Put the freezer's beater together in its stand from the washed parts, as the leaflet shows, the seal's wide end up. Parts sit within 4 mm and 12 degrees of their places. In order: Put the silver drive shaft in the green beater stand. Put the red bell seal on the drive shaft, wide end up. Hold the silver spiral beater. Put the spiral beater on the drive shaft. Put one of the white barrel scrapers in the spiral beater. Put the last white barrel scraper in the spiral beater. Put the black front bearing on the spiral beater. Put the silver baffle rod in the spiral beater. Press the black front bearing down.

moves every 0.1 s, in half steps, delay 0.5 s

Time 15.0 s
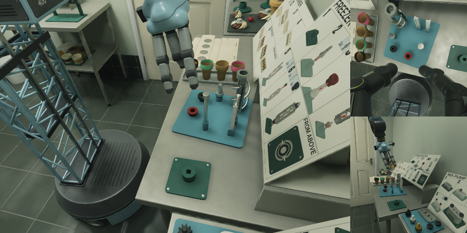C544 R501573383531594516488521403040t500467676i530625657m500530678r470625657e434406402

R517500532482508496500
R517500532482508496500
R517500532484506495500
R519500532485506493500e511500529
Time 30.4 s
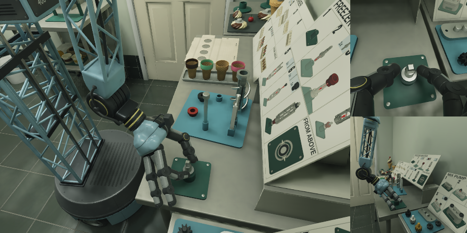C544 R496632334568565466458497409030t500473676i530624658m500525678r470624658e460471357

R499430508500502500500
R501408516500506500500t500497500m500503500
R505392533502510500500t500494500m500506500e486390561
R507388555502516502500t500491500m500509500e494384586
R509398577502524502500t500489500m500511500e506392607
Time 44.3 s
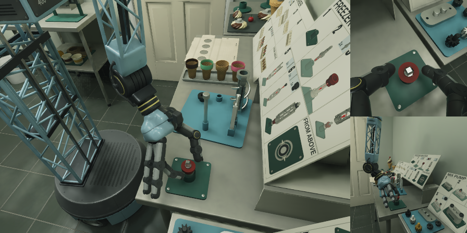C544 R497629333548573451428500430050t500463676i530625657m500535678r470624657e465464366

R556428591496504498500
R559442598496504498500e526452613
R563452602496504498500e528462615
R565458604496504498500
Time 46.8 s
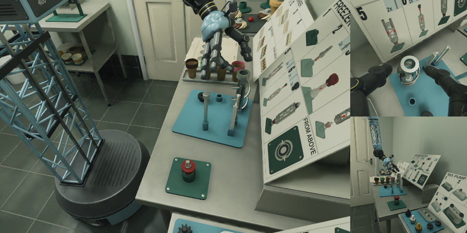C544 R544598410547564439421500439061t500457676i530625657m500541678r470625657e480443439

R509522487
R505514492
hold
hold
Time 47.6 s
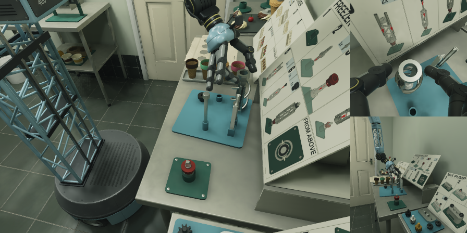C544 R548606405547564439421500439061t500457676i530625657m500541678r470625657e484451437

Rm500495500
Rt500505500m500495500
Rt500505500m500495500
Rt500505500m500495500
Rt500505500m500495500
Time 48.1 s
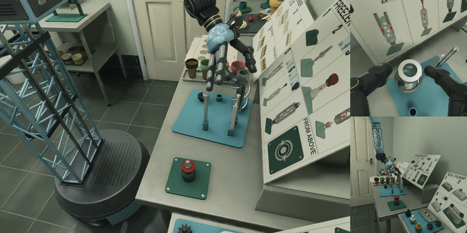C544 R548606405547564439421500439058t500458676i530625657m500540678r470625657e484451437

Rt500505500m500499500
Rt500505500
Rt500505500
Rt500505500
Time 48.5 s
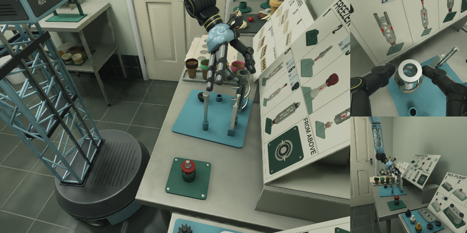C544 R548606405547564439421500439047t500463676i530625657m500534678r470625657e484451437

Rt500501500m500498500
Rt500510497i500498502m500481495r500497503
Rt500520493i500495505m500465487r500493506
Rt500528488i500491508m500456479r500493506
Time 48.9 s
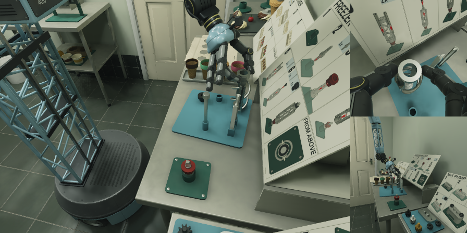C544 R548606405547564439421500439040t500469676i530625657m500533678r470625657e484451437

Rt500528488i500491507m500457480r500492506
R500494500t500529488i500492506m500457480r500492506
R500484500i500492506r500492506
R500470500i500492505m500456480r500492505
R500458500i500493505r500492505
R500456502i500496502r500492505
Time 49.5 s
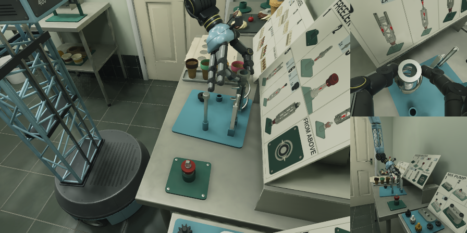C544 R548606405547564439421500439035t500472675i530620661m500530678r470619662e484451437

R500466502i500496502r500492505
R498478500i500500499
R498490500
hold
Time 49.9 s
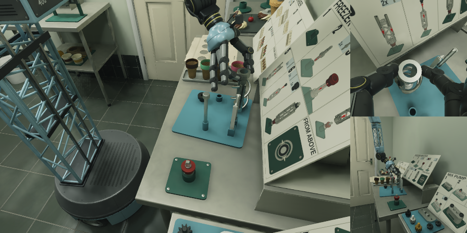C544 R548604405547564439421500439034t500472675i530610669m500530678r470610669e483449436

hold
hold
R498492500
R498488500
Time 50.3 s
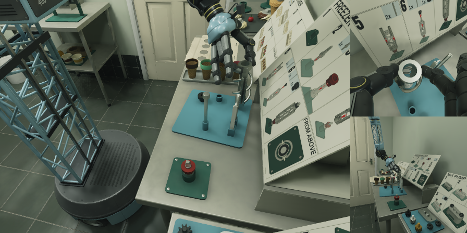C544 R548598405547564439421500439034t500472675i530600675m500530678r470600675e480444436

R496480498
R495470493
R491450489
R488432483
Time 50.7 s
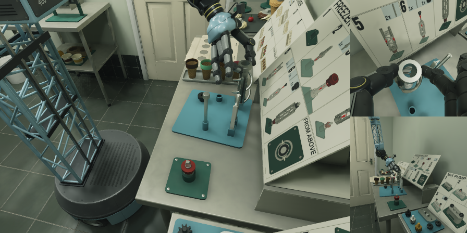C544 R548598405547564439421500439034t500472675i530601674m500530678r470599675e480444437

R480414476500502500500
R475406470
R468400459
R463400448500504500500
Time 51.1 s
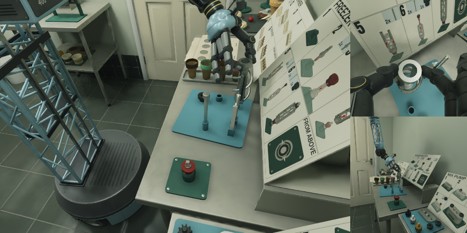C544 R547595404547564439421500439034t500472675i530601674m500530678r470599675e478441436

R454412436
R446428427500504502500
R438454414500506502500
R434474410
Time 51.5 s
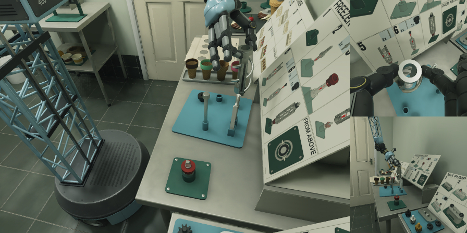C544 R543577399547564439420500439034t500472675i530601674m500530678r470599675e465424433

R432500407498506500500
R432518407498506500500
R434538408498506502500
R434546410500506500500
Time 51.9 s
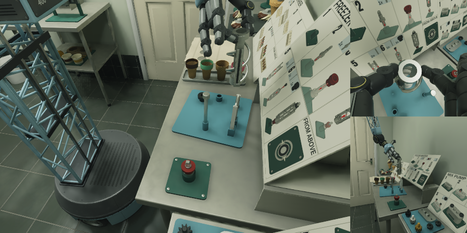C544 R535562387545564438419500441034t500472675i530601674m500530678r470599675e454413429

R434552412500506500500
R436552414
R441552420500504500500
R446548429500504500500
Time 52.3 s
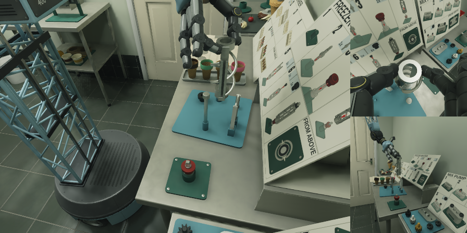C544 R522561369543564436417500444034t500472675i530601674m500530678r470599675e448410421

R455542442498504500500
R464534453
R475526468500502500500
R482516478
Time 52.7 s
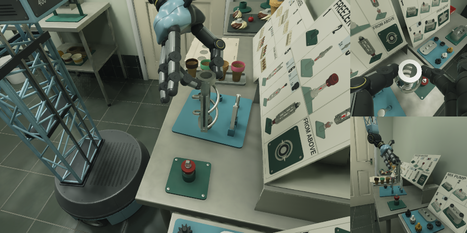C544 R507573348540564435415499447034t500472675i530601674m500530678r470599675e452418403

R491506489
R494502497
R498500500
hold
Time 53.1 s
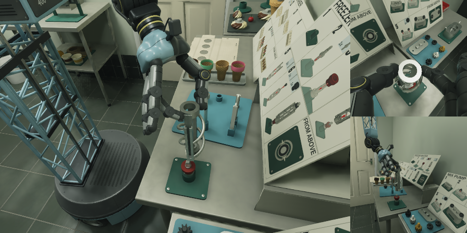C544 R499582336539564433414499449034t500472675i530601674m500530678r470599675e454425392

hold
hold
hold
hold
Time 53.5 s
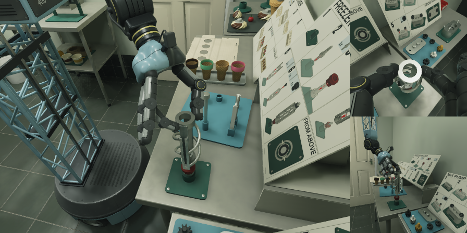C544 R497584334539564433414499449034t500472675i530601674m500530678r470599675e454426390

hold
hold
hold
hold
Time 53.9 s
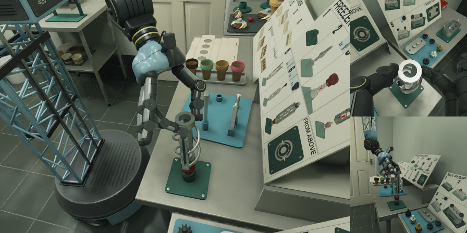C544 R497584334539564433414499449034t500472675i530601674m500530678r470599675e454426390

hold
hold
hold
hold
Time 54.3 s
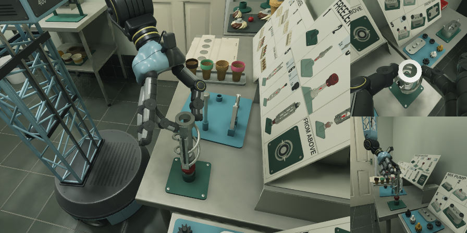C544 R497584334539564433414499449034t500472675i530601674m500530678r470599675e454426390

hold
R500498502
R500498504
R498500504
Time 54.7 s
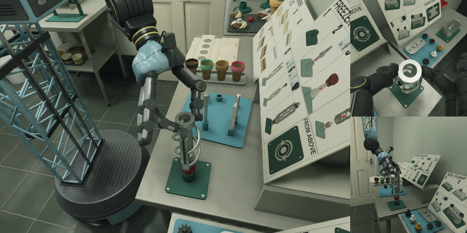C544 R497584334539564433414499449034t500472675i530601674m500530678r470599675e454426390

R498502504
R498504504
R500504504
R500504504
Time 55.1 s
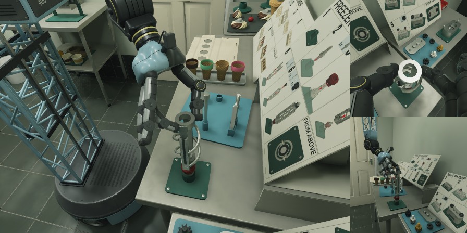C544 R497584334539564433414499449034t500472675i530601674m500530678r470599675e454426390

R500504502
R498504502
R498504500
R498504500
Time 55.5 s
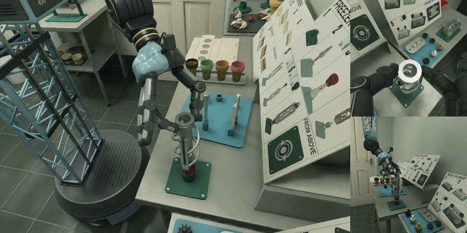C544 R497585335539564433414499449034t500472675i530601674m500530678r470599675e455427390

R500506500
R500508500
R500508500
R500506498
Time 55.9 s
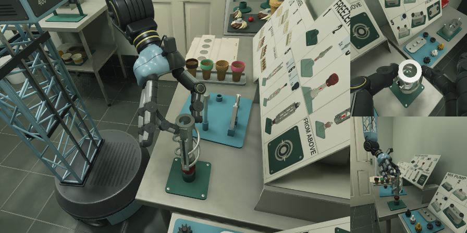C544 R497587335539564433414499449034t500472675i530601674m500530678r470599675e456428389

R500506498
R500506498
R500506500
R500504500
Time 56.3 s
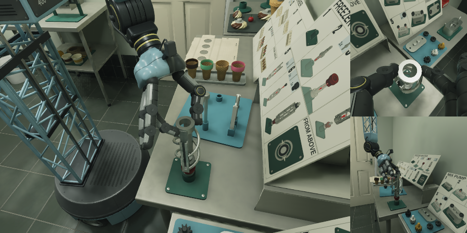C544 R497589335539564434414499449034t500472675i530601674m500530678r470599675e457430389

R500502502
R500502502
hold
R500502500
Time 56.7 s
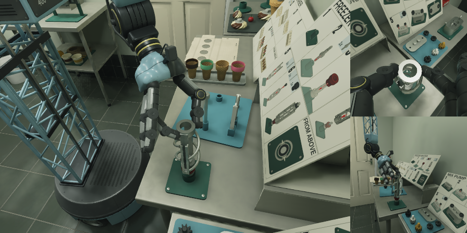C544 R497591334539564433414499449034t500472675i530601674m500530678r470599675e458432387

hold
hold
R500498502
hold
R500498500
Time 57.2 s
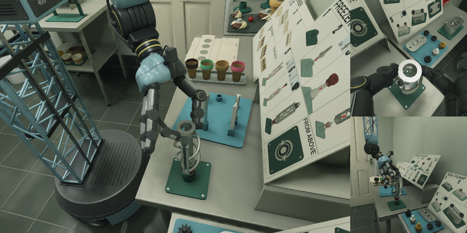C544 R497592334539564433414499449034t500472675i530601674m500530678r470599675e458432387

hold
R500496502
hold
R500498502
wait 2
R500496502
hold
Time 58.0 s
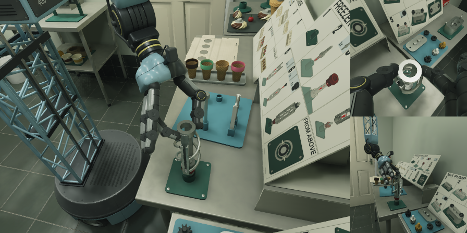C544 R498591334539564434414499449034t500472675i530601674m500530678r470599675e458432388

hold
hold
R500500500t500526490i500506497m500460483
Rt500512496i500503498m500481494
Rt500499500i500499500m500499500
